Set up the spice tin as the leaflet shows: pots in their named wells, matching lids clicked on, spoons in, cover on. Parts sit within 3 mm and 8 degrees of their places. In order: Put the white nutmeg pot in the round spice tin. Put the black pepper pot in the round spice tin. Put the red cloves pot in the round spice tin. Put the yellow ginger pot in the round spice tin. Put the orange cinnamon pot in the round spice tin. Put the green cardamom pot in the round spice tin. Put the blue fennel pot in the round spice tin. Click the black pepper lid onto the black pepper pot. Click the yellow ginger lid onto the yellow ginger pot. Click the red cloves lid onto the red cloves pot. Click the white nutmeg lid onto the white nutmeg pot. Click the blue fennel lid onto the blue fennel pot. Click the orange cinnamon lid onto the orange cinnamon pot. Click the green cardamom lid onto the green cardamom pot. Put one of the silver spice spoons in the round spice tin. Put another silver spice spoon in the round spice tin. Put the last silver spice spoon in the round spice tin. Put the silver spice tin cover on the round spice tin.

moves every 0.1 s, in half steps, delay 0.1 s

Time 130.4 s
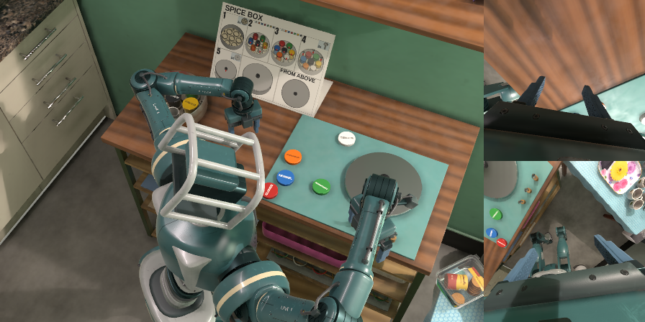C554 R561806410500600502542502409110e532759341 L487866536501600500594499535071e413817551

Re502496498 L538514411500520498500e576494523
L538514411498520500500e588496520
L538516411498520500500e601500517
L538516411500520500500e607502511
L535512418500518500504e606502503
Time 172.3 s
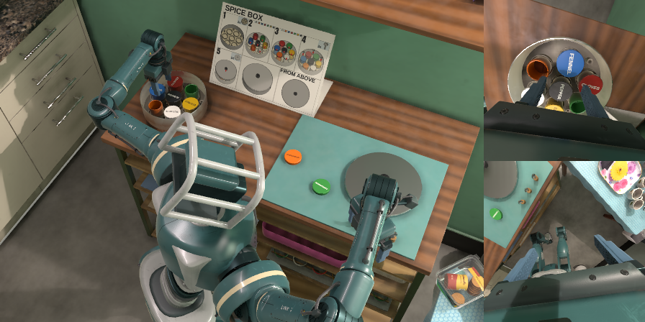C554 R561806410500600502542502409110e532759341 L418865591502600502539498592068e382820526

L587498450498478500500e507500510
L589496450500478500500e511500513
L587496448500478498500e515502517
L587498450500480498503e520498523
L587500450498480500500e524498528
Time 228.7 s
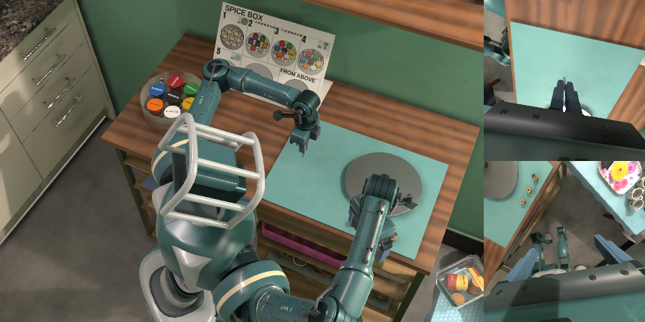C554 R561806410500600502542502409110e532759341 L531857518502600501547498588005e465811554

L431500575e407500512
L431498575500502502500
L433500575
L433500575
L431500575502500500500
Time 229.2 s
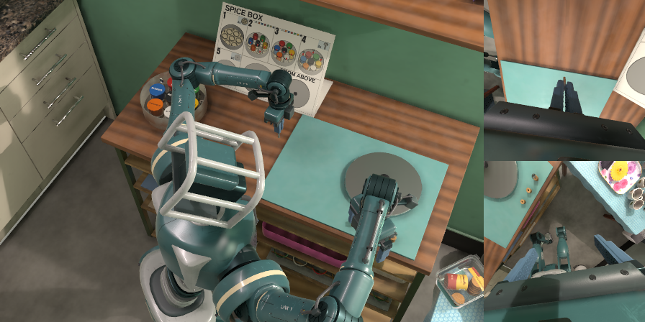C554 R561806410500600502542502409110e532758341 L512857538502600501548499588005e440813557

L429500573
L427500573
L425500575
L425500575
L427498571
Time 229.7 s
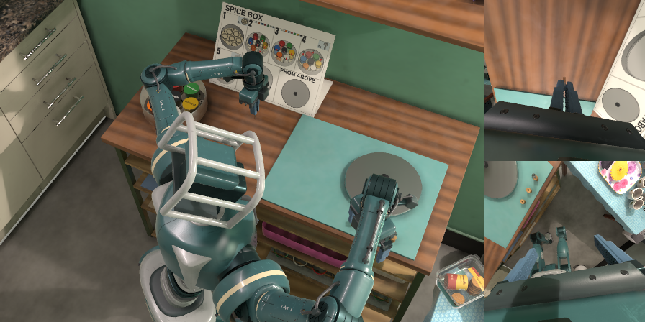C554 R561806410500600502542502409110e532758341 L493857558502600501548498588005e418815552

L426498567e450512477
L426500567e456512479
L424500569e462508478
L424500569e467502480
L424502567e473504484
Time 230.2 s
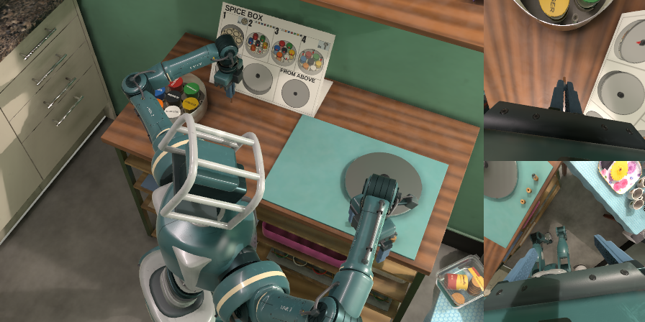C554 R561806410500600502542502409110e532759341 L472857577502600501548498588005e405817546

L426502567e479504487
Re500498500 L426500565e485504489
L424500565
L422500567
L426500567
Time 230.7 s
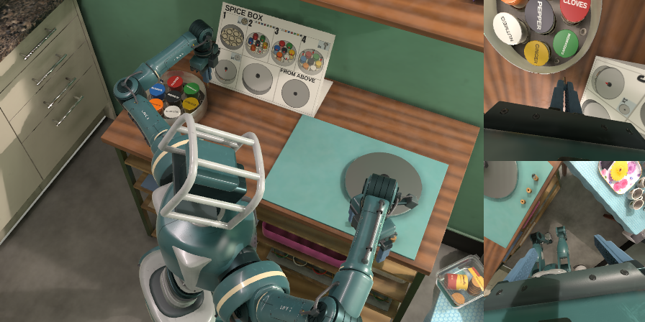C554 R561806410500600502542502409110e532759341 L449857597502600501548498588005e399818543

L432502563
L441506554
L460522537
L481536519
L494536506
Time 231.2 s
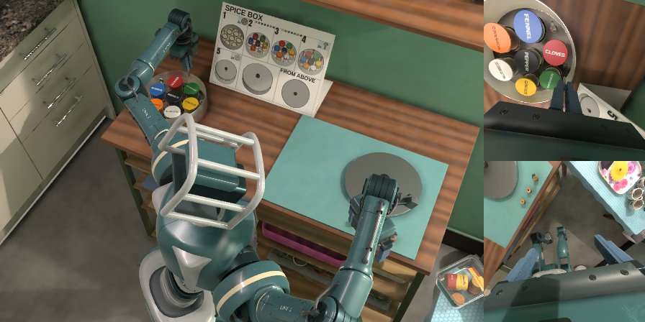C554 R561806410500600502542502409110e532759341 L435859610502600501548498588005e401817544

L498526502
L500512500
L500504500
hold
hold
L500506500
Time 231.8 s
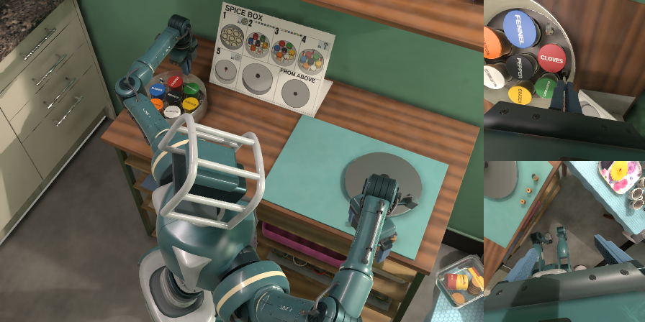C554 R561806410500600502542502409110e532759341 L434865611502600502548498588005e401817544

L500512500
L500518500
L500522500
L502520500
L502512500
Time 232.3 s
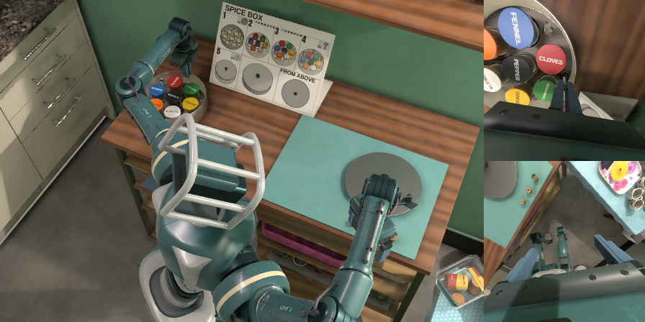C554 R561806410500600502542502409110e532759341 L434869611501600501548498588005e400817544

hold
L500502500
hold
hold
L500502502
L500506502
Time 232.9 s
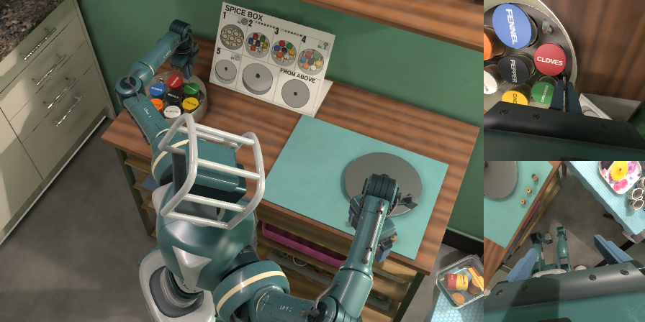C554 R561806410500600502542502409110e532759341 L434871611502600502548498588005e401817544

L500510500
L502510500
L500508500
L502510500
Re500498500 L502512500e502508500
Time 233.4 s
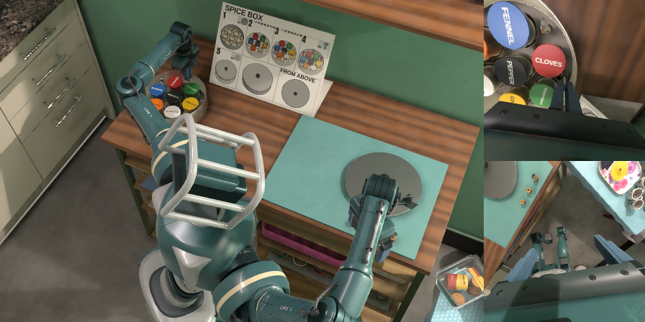C554 R561806410500600502542502409110e532759341 L434873611501600502548498588005e401817544

L502510500
L502508500
L502508500
hold
hold
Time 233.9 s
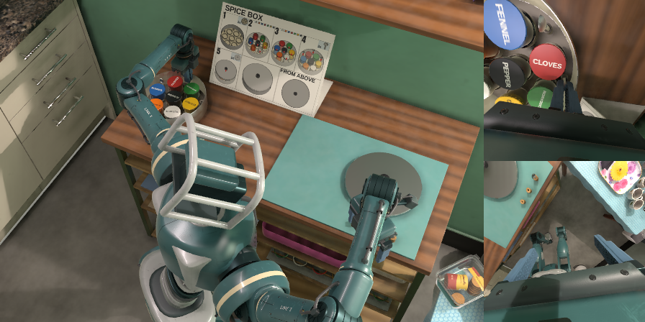C554 R561806410500600502542502409110e532759341 L434875611501600502548498588005e401818544

hold
L500500498500500498514
L500500498500500498504
hold
hold
hold
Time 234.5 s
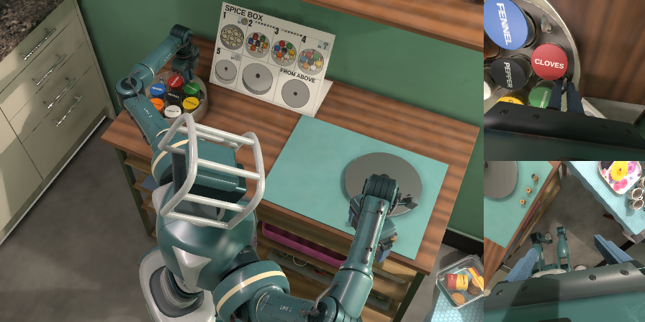C554 R561806410500600502542502409110e532759341 L434875611502600501548498588009e400818543

L500500500
hold
hold
hold
hold
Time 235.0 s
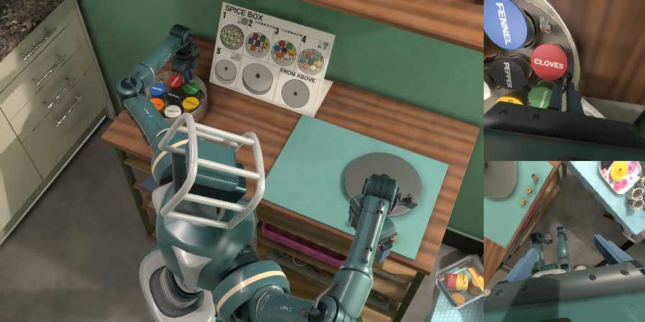C554 R561806410500600502542502409110e532759341 L434875611502600501548498588009e400818544

L500496500
L500490500
L500482500
L498478500500500500505
L498476500
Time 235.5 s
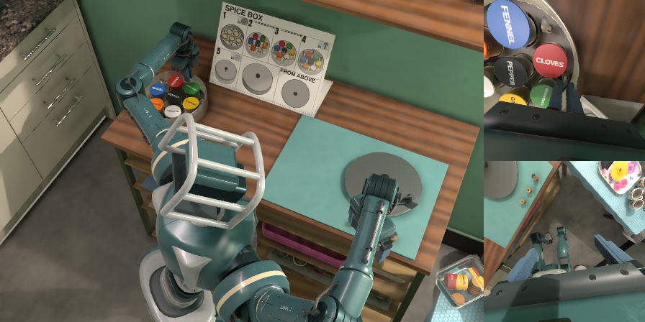C554 R561806410500600502542502409110e532759341 L434873611502600501548498588009e400818543

L500476500
L500480502
L502486502
hold
L500498500
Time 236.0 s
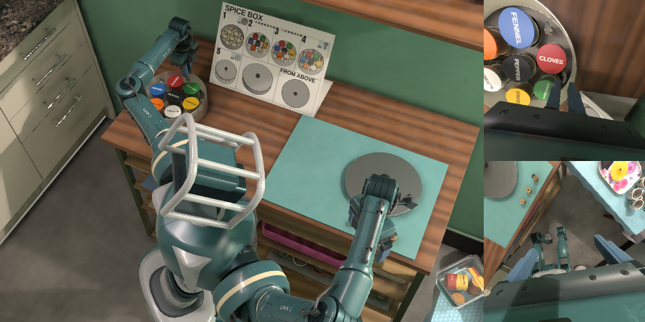C554 R561806410500600502542502409110e532759341 L434868611502600502548498588014e401817544

L500500500500500500503
hold
L500500500500500500495
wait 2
L500494500500500500514
L500486498500500500512
L500476498
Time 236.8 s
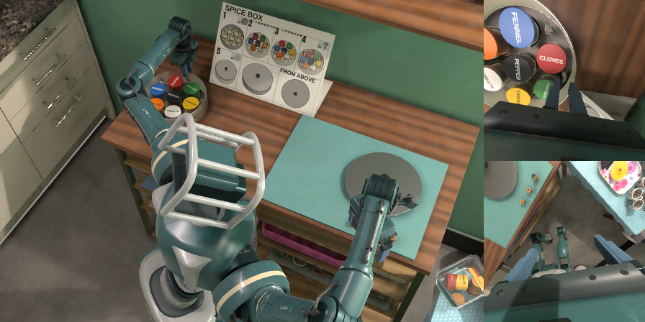C554 R561806410500600502542502409110e532759341 L434867611502600502548498588018e401817544

L500468500500500500512
L500472500
L500480500
hold
hold
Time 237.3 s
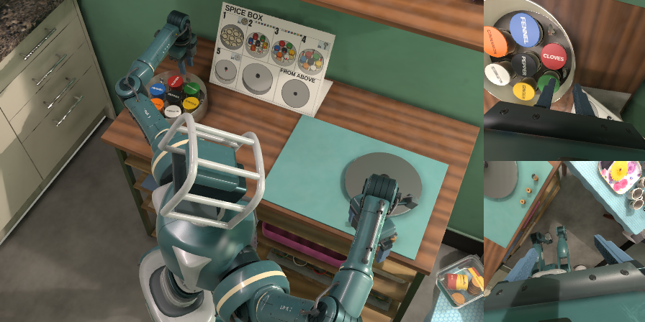C554 R561806410500600502542502409110e532759341 L434860611502600502548498588034e401817544

hold
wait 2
B502498500
B507491500
B513483500
B518476500
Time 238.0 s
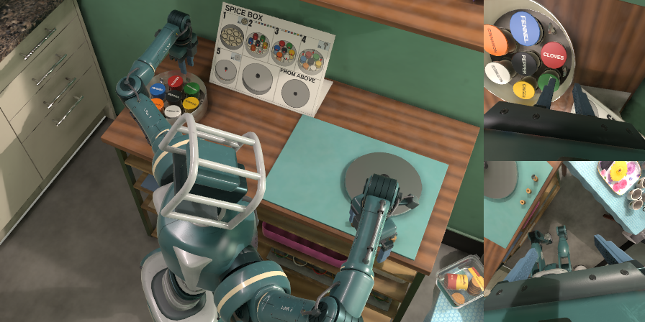C554 R562805409500600502542501409110e533759340 L436860610502600501548498588034e403817543

B521472500
B522471501
B519475501
L500500500 B514482500
B508490500
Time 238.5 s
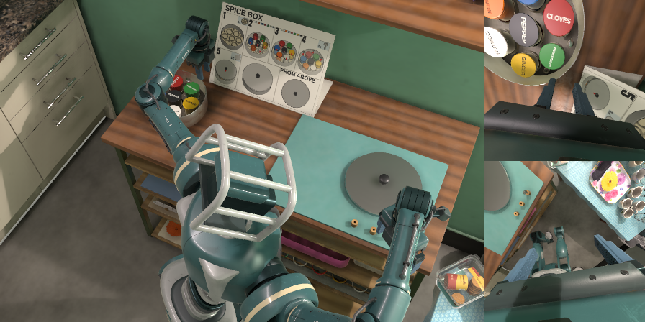C554 R579806401500600502543502410110e549759333 L452860602502600502548498588034e418817535

hold
hold
hold
hold
hold
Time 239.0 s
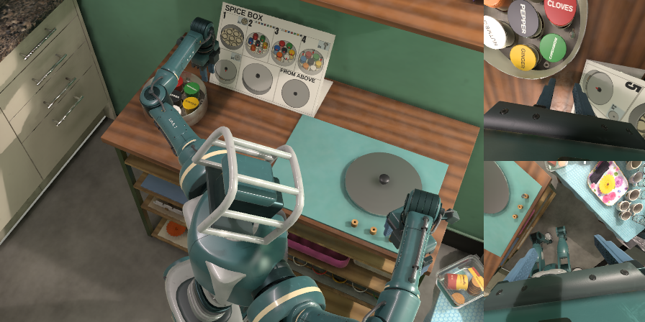C554 R581806400500600502543502410110e552759331 L454860601502600501548498588034e421817534

L508500493
L515500487
L525500478
L536500470
L549502459
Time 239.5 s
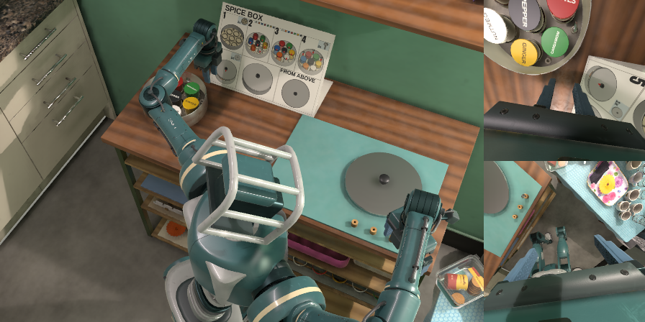C554 R581806400500600502543502410110e552759331 L457860598502600502548498588034e420817533

L563502450
L572500443
L578498437
L578498435
L576498433500498500500
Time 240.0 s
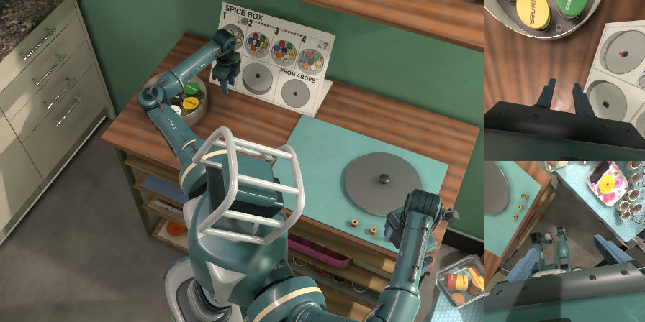C554 R581806400500600502543502410110e552759331 L477860582502600502548497588034e420816533

L574500433
L576502431
L576502431
L576502433
L578500433
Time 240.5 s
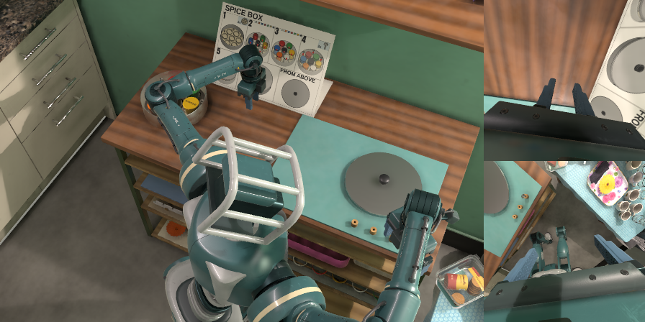C554 R581806400500600502543502410110e552759331 L495860566502600502547497588034e426816537

L578500433
L576500431498498498500
L574500431
Re500500500 L571500427e567494520
L571500423e571490519
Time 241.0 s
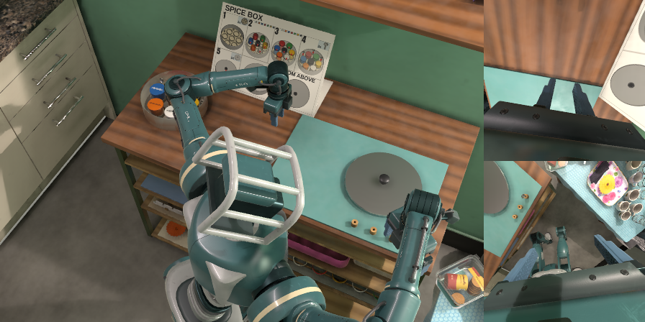C554 R581806400500600502543502410110e552759331 L515860547502600502546498589034e440816543

L571498423e577492515
L569502421500500500503e583494510
L569504423
L567504423
L565504421
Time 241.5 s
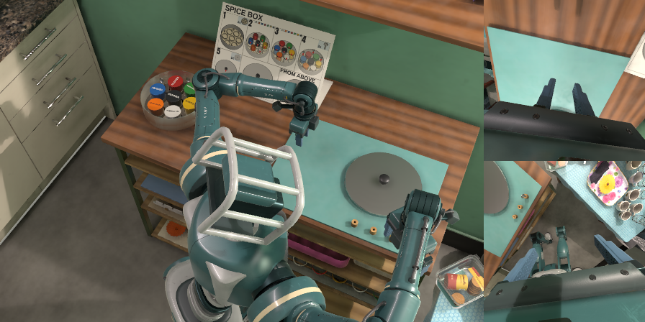C554 R581806400500600502543502409110e552759331 L534861526502600502546497589034e462814547

L565502421498500500497
L565500421
L563500424
L563502424500498498500
L563504424
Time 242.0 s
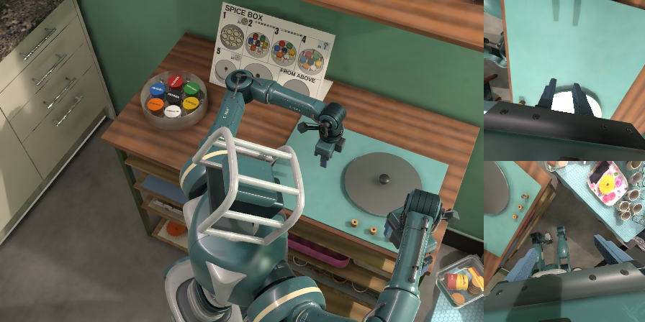C554 R581806400500600502543502410110e552759331 L552861505501600501546498589031e487814543

L563504422e585490458
L563502422e583490452
L565500419500500500503
L565502419
L563504422500500498495
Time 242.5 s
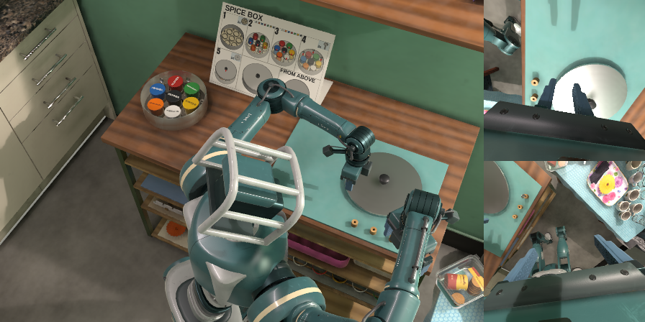C554 R581806400500600502543502410110e552759331 L569862484501600502545498589034e511813531

L561502422
L561502420
L561500422
L557500428
L552502436
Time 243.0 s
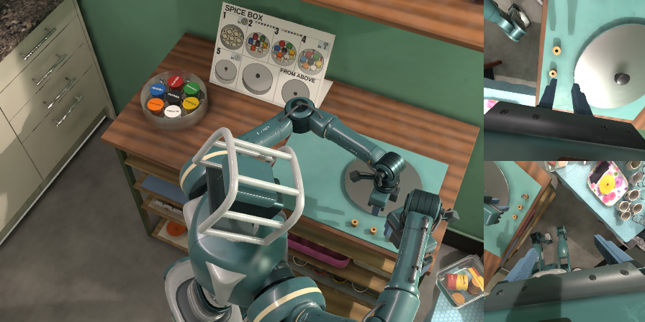C554 R581806400500600502543502410110e552759331 L586862462502600501545498589029e529812511

L541512451
L530522466500500498503
L515524483
L504522496500500500496
L500512502
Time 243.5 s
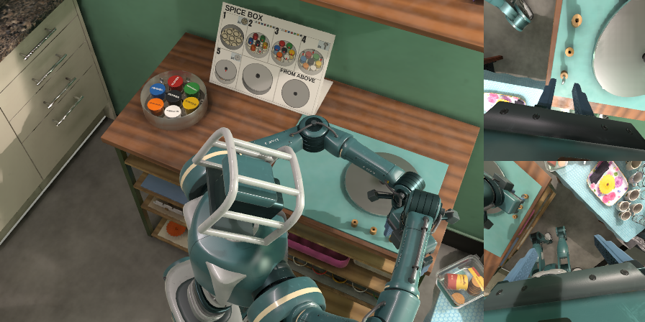C554 R581806400500600502543502410110e552759331 L595867450502600502545498589032e536815497

L500504500
hold
L500500500
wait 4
L498500502
hold
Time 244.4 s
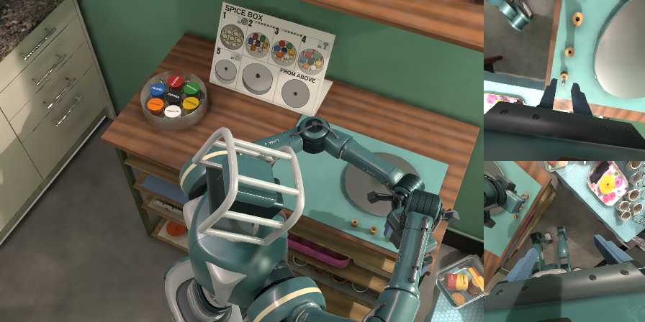C554 R581806400500600502543502410110e552759331 L595868450502600502545498589028e536815497

hold
hold
L502506498500500500496
L504512496500500500491
L504522496
L504528496
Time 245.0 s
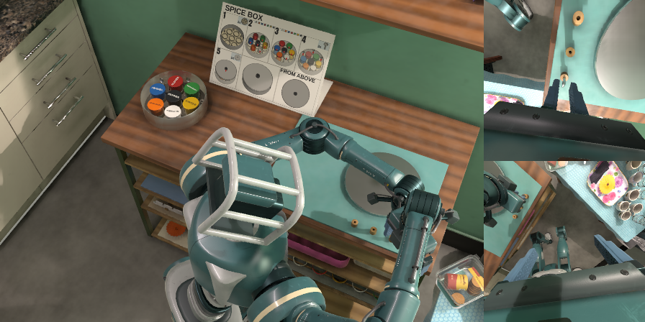C554 R581806400500600502543502410110e552759331 L596870450502600502545498589019e537816497

L502526498
L500518500
L500508500
L500502500500500500503
hold
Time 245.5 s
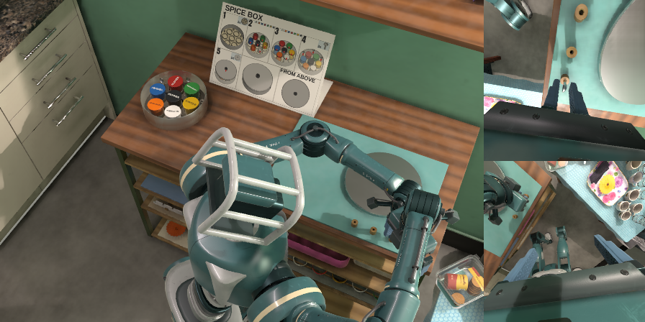C554 R581806400500600502543502410110e552759331 L596874449502600502545498589020e537818496

L500500500500500500496
hold
hold
L498502502500500500495
hold
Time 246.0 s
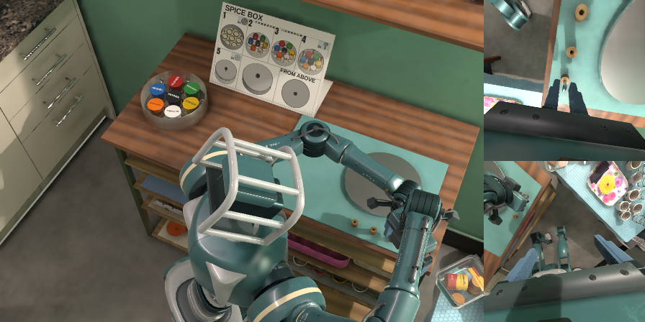C554 R581806400500600502543502410110e552759331 L596874449502600502545498589014e537818496

L498502502
hold
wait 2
L500500500500500500487
hold
hold
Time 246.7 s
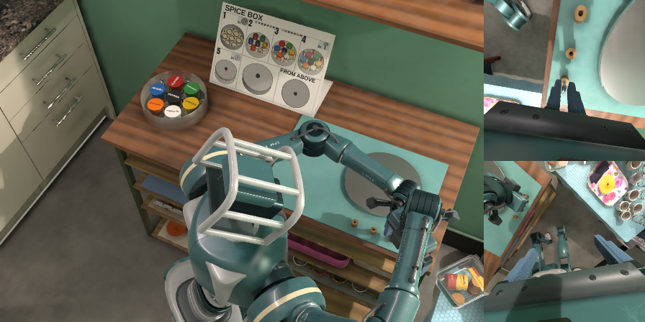C554 R581806400500600502543502410110e552759331 L596875450502600502545498589009e537819497

hold
hold
hold
L500492500
L500484500
L498474500
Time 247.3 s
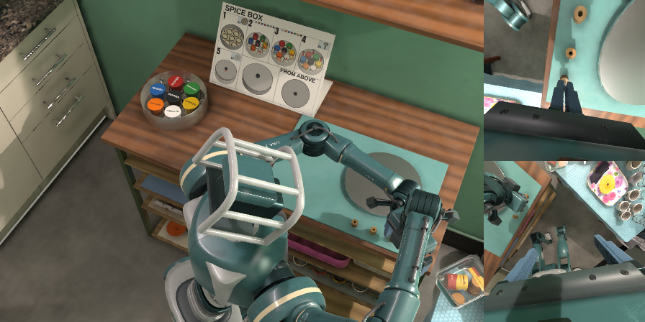C554 R581806400500600502543502410110e552759331 L596874450502600502545498589005e537818497

L498466500
L498462500
L500464502
L500472502
L500480500
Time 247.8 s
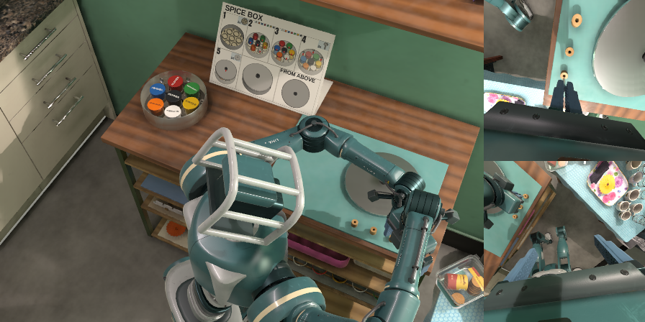C554 R581806400500600502543502410110e552759331 L595865450502600502545498589005e536814497

L500490498
hold
L500500500
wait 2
L498492504
L493484509
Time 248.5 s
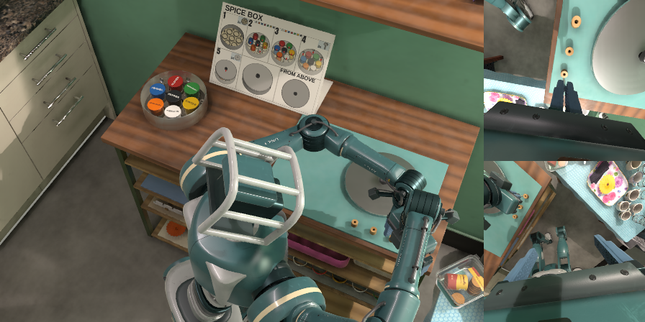C554 R581806400500600502543502410110e552759331 L595863450502600502545498589005e536812497

L483478521
L474478534
L463484547
L452492559
L443496570
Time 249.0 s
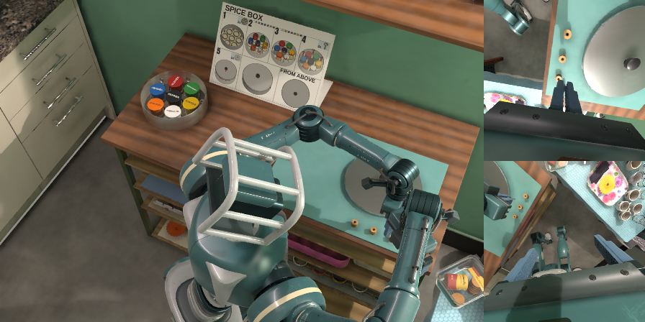C554 R581806400500600502543502410110e552759331 L590858457502600502545497589005e532810506

L437498578
L433500583
L429500583500502502500
L431500583
L435500581
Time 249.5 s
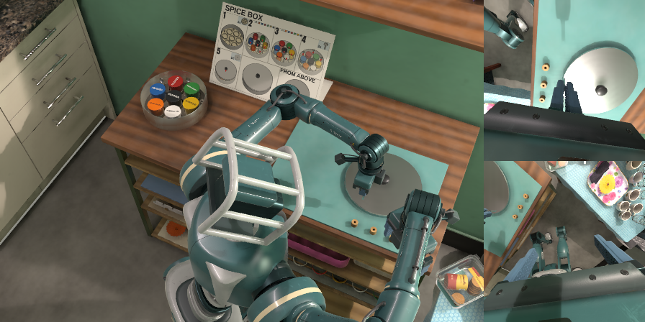C554 R581806400500600502543502410110e552759331 L573858478502600502545498589005e516811527

L437500582
L436500585500502500500
L434500585
L433500581e404498536
L435498579
